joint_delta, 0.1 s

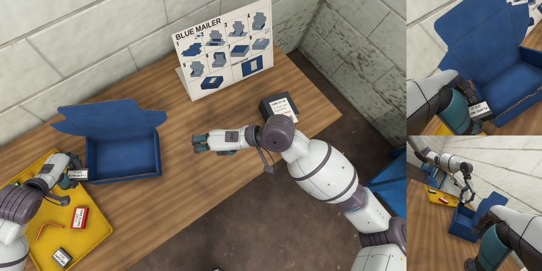R joints 34 58 -7 118 94 -59 -36, 607 -273 173, 18 29 -94, 47 81 34, 59, tips 21 18 153, 30 98 154, 6 98 154. L joints 70 47 -47 110 47 -73 29, 738 184 128, 0 0 -100, -94 33 0, 40, tips 21 -25 153, 30 -86 154, 6 -86 155. Torso joints 467. Base. Camera 406 -161 978, 30 -13 -94, -41 -91 0

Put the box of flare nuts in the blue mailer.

R498500501500501501499499t500501500i500500500m500500500 L519445483482451464541485t501486497i500509498m500505499
